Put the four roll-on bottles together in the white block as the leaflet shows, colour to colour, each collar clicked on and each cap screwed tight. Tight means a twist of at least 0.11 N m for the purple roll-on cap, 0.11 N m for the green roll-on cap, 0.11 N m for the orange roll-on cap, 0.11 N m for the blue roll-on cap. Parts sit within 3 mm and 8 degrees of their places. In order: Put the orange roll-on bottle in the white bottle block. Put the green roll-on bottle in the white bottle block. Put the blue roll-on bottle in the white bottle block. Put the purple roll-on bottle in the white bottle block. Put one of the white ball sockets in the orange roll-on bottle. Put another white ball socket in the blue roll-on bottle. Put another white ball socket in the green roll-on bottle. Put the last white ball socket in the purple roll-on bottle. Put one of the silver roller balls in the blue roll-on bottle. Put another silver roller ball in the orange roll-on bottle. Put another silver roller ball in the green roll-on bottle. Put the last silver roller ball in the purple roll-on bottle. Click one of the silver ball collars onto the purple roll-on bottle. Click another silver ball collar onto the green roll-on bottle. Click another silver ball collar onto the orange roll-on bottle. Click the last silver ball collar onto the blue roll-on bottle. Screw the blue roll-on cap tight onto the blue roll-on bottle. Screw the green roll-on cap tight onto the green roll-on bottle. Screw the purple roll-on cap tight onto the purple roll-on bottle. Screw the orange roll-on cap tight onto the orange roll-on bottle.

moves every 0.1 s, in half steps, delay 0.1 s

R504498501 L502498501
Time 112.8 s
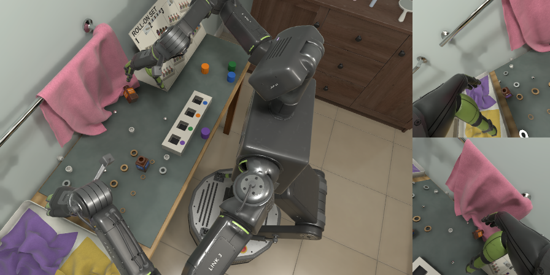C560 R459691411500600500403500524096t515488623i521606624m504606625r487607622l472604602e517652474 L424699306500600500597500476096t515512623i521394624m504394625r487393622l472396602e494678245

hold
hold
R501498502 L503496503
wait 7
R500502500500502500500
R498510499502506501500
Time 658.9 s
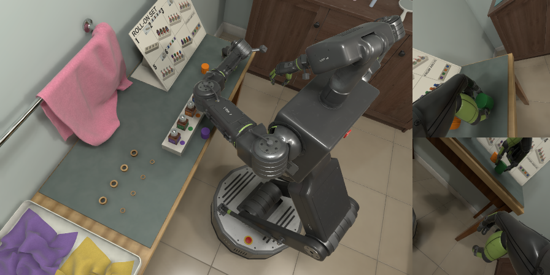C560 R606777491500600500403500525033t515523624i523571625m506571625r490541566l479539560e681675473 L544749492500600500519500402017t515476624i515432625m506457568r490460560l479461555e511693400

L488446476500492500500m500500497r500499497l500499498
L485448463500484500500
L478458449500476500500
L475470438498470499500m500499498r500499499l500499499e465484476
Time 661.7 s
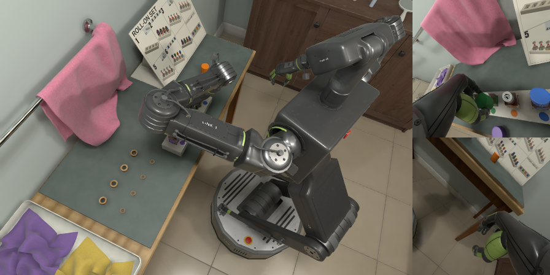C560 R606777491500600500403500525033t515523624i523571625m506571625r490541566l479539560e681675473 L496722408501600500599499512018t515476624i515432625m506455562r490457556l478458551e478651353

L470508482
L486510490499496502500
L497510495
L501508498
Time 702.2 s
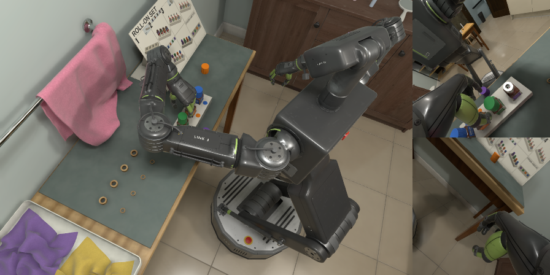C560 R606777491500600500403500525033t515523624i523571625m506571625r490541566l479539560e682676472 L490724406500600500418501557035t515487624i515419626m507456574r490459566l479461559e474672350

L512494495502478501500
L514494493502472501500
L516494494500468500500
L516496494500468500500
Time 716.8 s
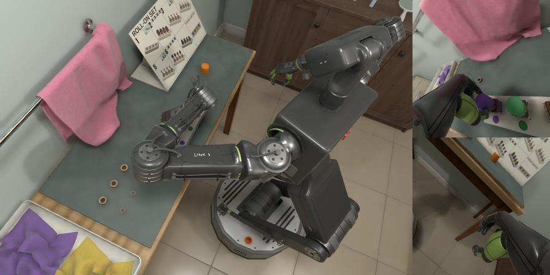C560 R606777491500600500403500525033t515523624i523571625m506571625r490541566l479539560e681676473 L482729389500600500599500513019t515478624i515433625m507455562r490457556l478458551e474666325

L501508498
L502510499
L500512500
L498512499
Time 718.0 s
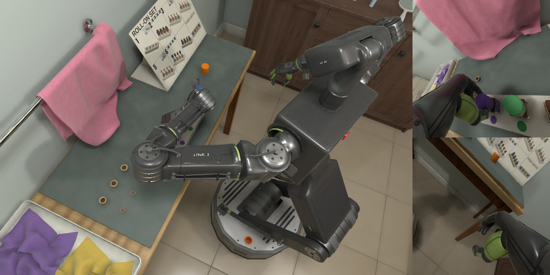C560 R606777491500600500403500525033t515523624i523571625m506571625r490541566l479539560e681676473 L482733389500600500599500513019t515478624i515433625m507455562r490457556l478458551e473668326

hold
L499500498500510500500
L500500500500526500500
L500500500500536500500
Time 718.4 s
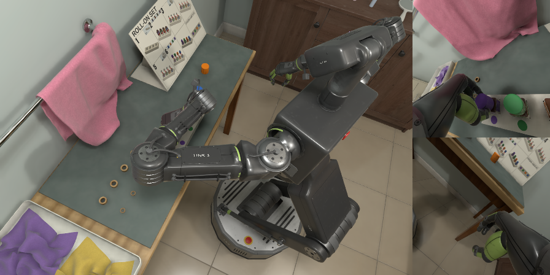C560 R606777491500600500403500525033t515523624i523571625m506571625r490541566l479539560e681676473 L482733389500600500600500508019t515478624i515433625m507455562r490457556l478458551e474668325

L498500499500538500500
L500500500500538500500
L500500500500538500500
L500500500502538501500
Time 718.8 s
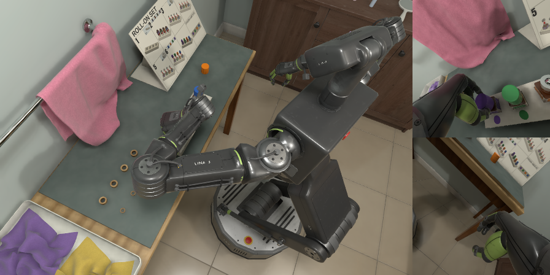C560 R606777491500600500403500525033t515523624i523571625m506571625r490541566l479539560e681676473 L482733389500600500598500479019t515478624i515433625m507455562r490457556l478458551e475668317

L500500500502538501500
L500502500500538500500
L500502500500538500500
L500500500501538498500
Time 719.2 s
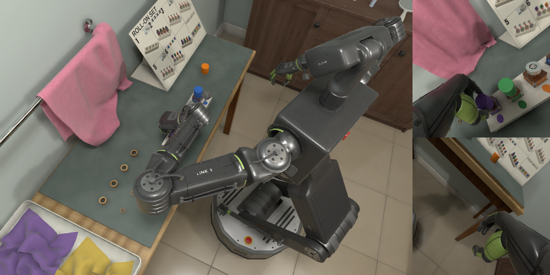C560 R606777491500600500403500525033t515523624i523571625m506571625r490541566l479539560e681676473 L482733389500600500588500453019t515478624i515433625m507455562r490457556l478458551e478670307

L500500500501538498500
L500500500500538500500
L500502500502538501500
L500502500502538501500
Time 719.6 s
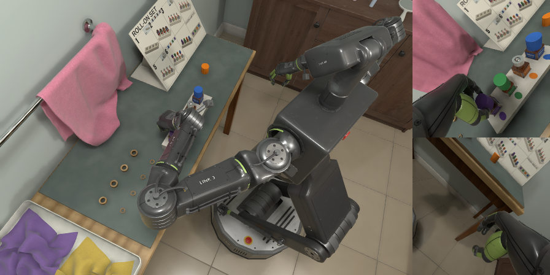C560 R606777491500600500403500525033t515523624i523571625m506571625r490541566l479539560e681676473 L482733389500600499571500429019t515478624i515433625m507455562r490457556l478458551e481671299

L501500498500538500500
L500500500501538498500
L500500500501538498500
L500502500500538500500
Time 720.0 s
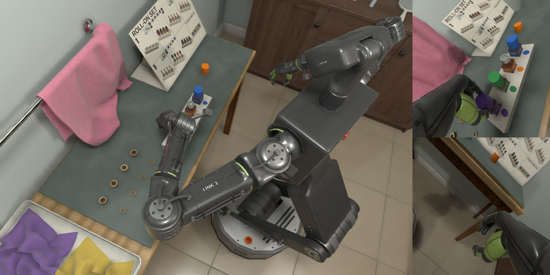C560 R606777491500600500403500525033t515523624i523571625m506571625r490541566l479539560e681676473 L482733389500600500548500412019t515478624i515433625m507455562r490457556l478458551e484672293

L502502501500538500500
L502500499500538500500
L501500498500538500500
L500500500500538500500
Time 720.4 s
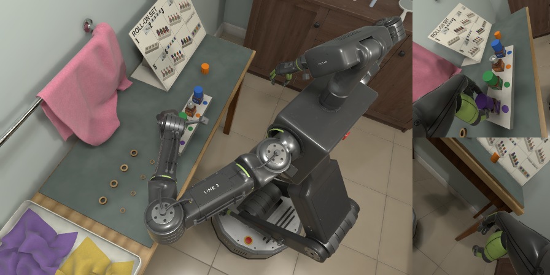C560 R606777491500600500403500525033t515523624i523571625m506571625r490541566l479539560e681676473 L482733389500600500521500402019t515478624i515433625m507455562r490457556l478458551e486673291

L500502500500538500500
L502502499500538500500
L502500499500538500500
L501500498500538500500
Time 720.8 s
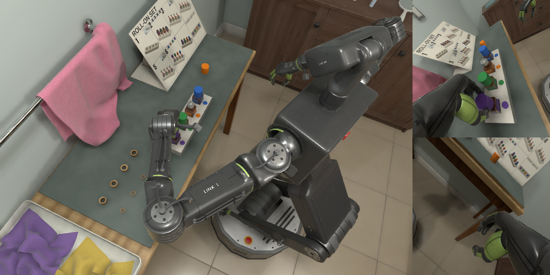C560 R606777491500600500403500525033t515523624i523571625m506571625r490541566l479539560e681676473 L483733389500600500493500400019t515478624i515433625m507455562r490457556l478458551e485673291

L501502498500538500500
L502502499500540500500
L502500501500540500500
L501500498498538499500
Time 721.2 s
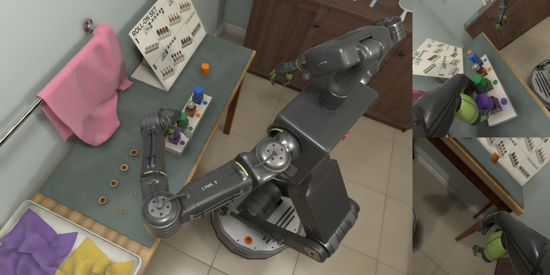C560 R606777491500600500403500525033t515523624i523571625m506571625r490541566l479539560e681676473 L483733389500600500465500406019t516478624i515433625m507455562r490457556l478458551e484673294

L501502498498538499500
L502502499500538500500
L502500499500538500500
L501500498500538500500
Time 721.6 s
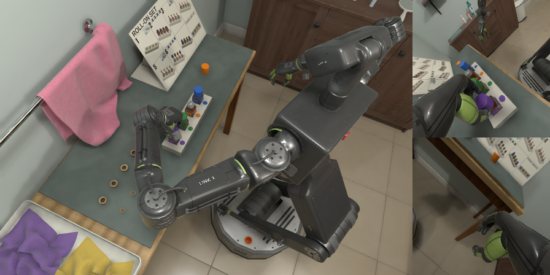C560 R606777491500600500403500525033t515523624i523571625m506571625r490541566l479539560e681676473 L483733389500600500440500420019t516478624i515433625m507455562r490457556l478458551e481673299

L501502498500538500500
L501500498500538500500
L501500498500538500500
L501502498500538500500
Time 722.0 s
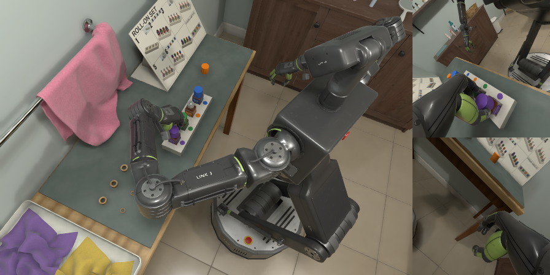C560 R606777491500600500403500525033t515523624i523571625m506571625r490541566l479539560e681676473 L483733389500600500420500440019t516478624i515433625m507455562r490457556l478458551e478673305

L501500498500538500500t500485497i502514496
L501500498498538501500
L501500498498538501500
L501500498500538500500
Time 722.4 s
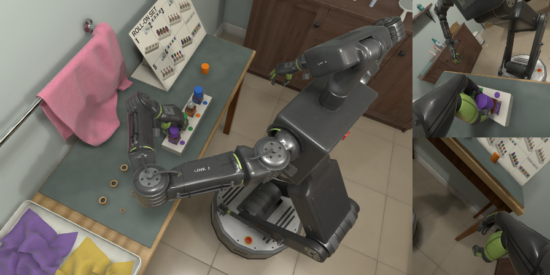C560 R606777491500600500403500525033t515523624i523571625m506571625r490541566l479539560e681676473 L483733389500600500406500466019t515478624i515433625m507455562r490457556l478458551e476674312

L501500496500538500500
L501500496500538500500
L501502498500538500500
L501500498500538500500
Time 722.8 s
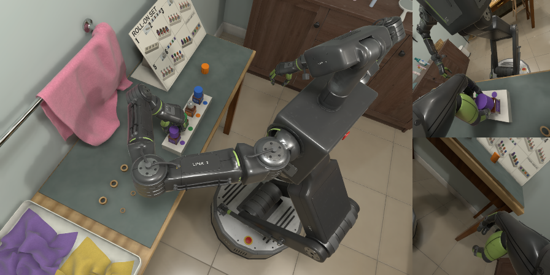C560 R606777491500600500403500525033t515523624i523571625m506571625r490541566l479539560e681676473 L483733389500600500400500494019t515478624i515433625m507455562r490457556l478458551e474674319

L501500498500538500500
L501500498500538500500
L501500498499538502500
L501500496499538502500
